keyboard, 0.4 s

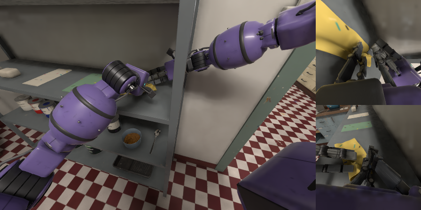R -39 271 557, -86 44 26, 42 31 85, 0. L -65 266 504, 15 50 85, 39 -82 42, 26. Camera 1232, 0 62 78, 100 0 0

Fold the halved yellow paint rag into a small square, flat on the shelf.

L> f12 w2
